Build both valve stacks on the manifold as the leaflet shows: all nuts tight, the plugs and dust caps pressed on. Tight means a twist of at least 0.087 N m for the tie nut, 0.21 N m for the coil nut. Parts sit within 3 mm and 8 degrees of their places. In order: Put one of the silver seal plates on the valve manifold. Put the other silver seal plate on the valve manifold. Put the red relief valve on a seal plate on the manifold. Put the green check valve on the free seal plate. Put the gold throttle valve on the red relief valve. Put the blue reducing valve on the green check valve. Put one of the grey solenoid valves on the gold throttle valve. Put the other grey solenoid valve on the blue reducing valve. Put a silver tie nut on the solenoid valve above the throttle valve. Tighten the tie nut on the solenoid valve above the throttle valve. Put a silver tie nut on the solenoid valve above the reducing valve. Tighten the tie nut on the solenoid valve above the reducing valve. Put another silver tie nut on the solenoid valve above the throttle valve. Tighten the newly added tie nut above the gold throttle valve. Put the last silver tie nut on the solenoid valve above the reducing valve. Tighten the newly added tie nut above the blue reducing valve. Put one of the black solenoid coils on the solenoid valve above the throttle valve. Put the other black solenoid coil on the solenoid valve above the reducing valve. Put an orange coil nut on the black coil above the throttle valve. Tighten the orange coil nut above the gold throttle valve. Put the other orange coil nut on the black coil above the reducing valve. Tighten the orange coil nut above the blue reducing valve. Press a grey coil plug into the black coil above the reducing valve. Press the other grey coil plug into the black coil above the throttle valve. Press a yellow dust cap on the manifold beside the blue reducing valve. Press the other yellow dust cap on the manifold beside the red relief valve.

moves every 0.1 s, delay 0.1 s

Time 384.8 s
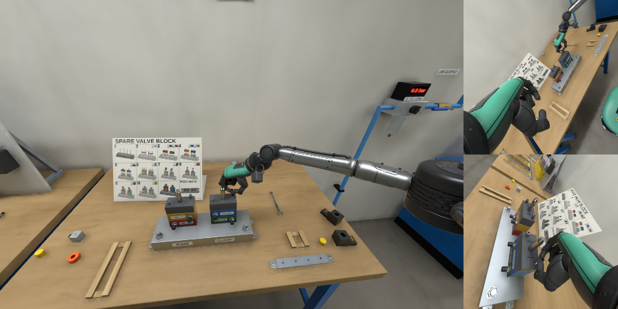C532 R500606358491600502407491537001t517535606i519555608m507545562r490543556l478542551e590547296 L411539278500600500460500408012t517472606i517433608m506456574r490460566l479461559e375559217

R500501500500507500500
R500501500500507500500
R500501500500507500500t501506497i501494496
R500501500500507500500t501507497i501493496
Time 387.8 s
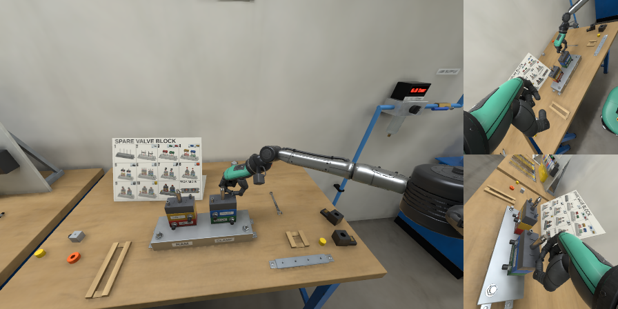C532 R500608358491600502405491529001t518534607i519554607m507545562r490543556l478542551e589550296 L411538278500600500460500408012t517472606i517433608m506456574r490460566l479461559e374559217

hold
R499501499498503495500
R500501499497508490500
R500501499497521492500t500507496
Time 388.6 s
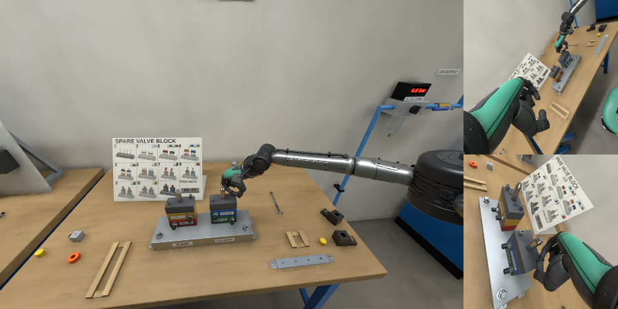C532 R501608358500600499434501575001t518535606i519556608m507545562r490543556l478542551e589543297 L411539278500600500460500408012t517472606i517433608m506456574r490460566l479461559e375559217

R500501498500545499500
R500501498500546499500t501508496
R500501497501547499500
R499500497501547499500i500491495e467504512
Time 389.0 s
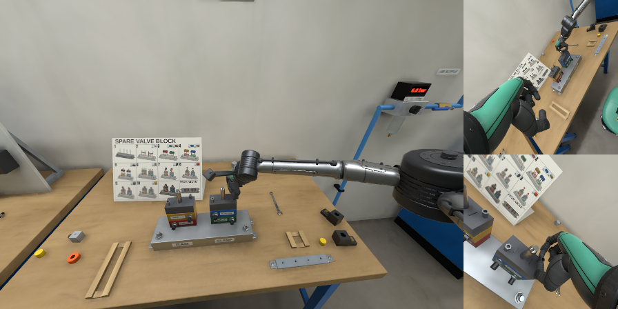C532 R502608358499600499493501600000t517535606i520556608m507545562r490543556l478542551e582545300 L411539278500600500460500408012t517472606i517433608m506456574r490460566l479461559e374559217

R499500498501547499500
R499500498500547499500e460502510
R499500498500547500500e459501508
R499500498500536499500t502507497
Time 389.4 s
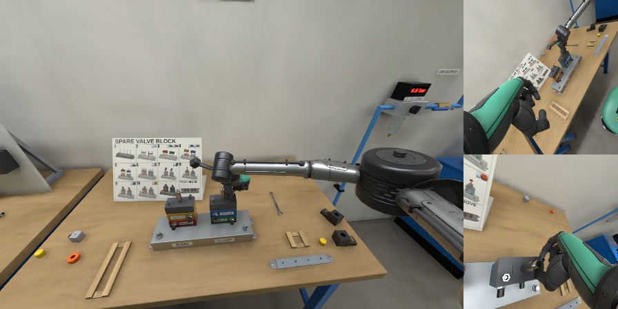C532 R502608357498600499557501582000t517535606i519556608m507545562r490543556l478542551e566546304 L411539278500600500460500408012t517472606i517433608m506456574r490460566l479461559e375559217

R499500498500519499500
Rt501507497i502492495
hold
Rt501506497
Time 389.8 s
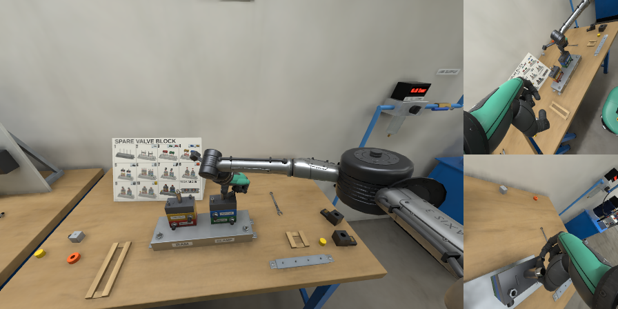C532 R502608357499600500570501572000t518535606i519556608m507545562r490543556l478542551e562547305 L411539278500600500460500408012t517472606i517433608m506456574r490460566l479461559e374559217

R498500498500498499500t500503499i500496498
R498499497501496499500t499500500i499500500
R498499497501483500500t500499500i500501500
R499500498500463500500t500497500i500501500e532491496
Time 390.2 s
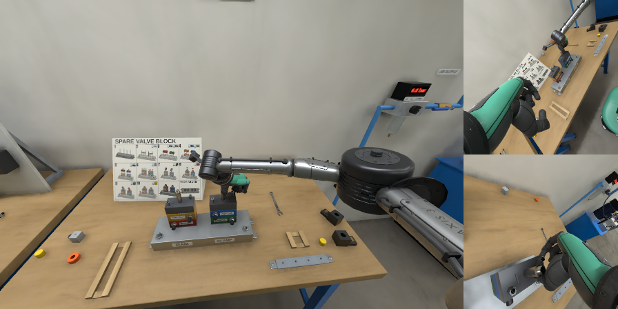C532 R502608356500600500562500578001t517535606i518558608m507545562r490543556l478542551e564546304 L411539278500600500460500408012t517472606i517433608m506456574r490460566l479461559e375559216

R501501499499448500500t500497500i500501499
R501501500500443501500t500496500i499501499
R500501500500442501500t500494501i499507499m500499504r500499502l501498502e545494485
R499500500500442501500t500496500i499507499m500498507r500498506l500499503
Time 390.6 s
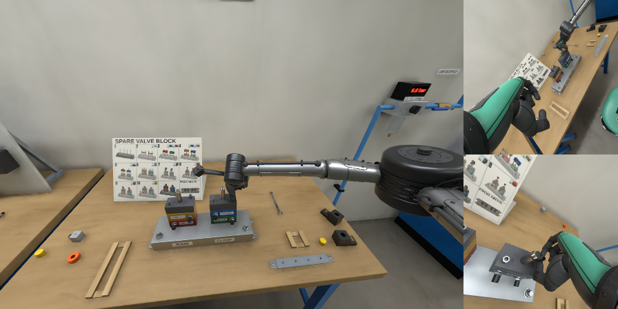C532 R501608357500600500501500600006t518532606i518561608m507545562r490543556l478542551e578544302 L411538278500600500460500408012t517472606i517433608m506456574r490460566l479461559e374559217

R499499501500446501500t500505500i500501500m500499511r500498510l501498508e525491489
R500499502500454502500t500505500i500500501
R500499502500459502500i500501500
R500499502500461502500t500502500i500502500r500500501
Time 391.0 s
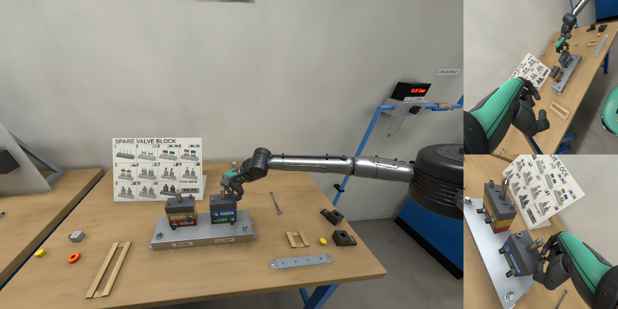C532 R501609357501600499429501570006t518533607i518565608m507543574r490540566l479539559e589541297 L411539278500600500460500408012t517472606i517433608m506456574r490460566l479461559e375559217

R499499502500462501500
R499500501500464501500e491511504
R499499501500478502500t500498500
R500499501500497501500t500502498i500495498m500500499r500500499
